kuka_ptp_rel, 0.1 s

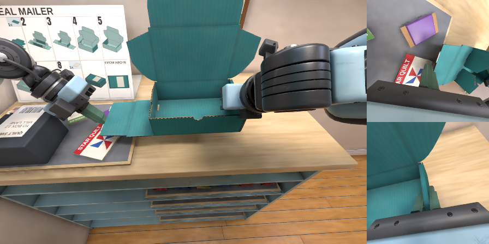R joints 147 42 -100 130 60 -83 91, 535 -154 939, 71 -1 -71, -1 -100 1, 9. L joints 130 57 -88 103 -61 71 -137, 522 196 897, 0 -57 -82, 0 -82 57, 0. Torso joints 281. Base. Head -3 46. Camera 232 -4 1183, 70 -4 -72, -5 -100 0

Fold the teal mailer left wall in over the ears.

R: PTP_REL {A1 -0.20, A2 0.02, A3 -0.11, A4 0.08, A5 -0.29, A6 0.04, A7 0.12}
R: GRIP(0.0)
L: PTP_REL {A1 0.18, A2 -0.21, A3 0.14, A4 0.00, A5 0.04, A6 0.12, A7 0.33}
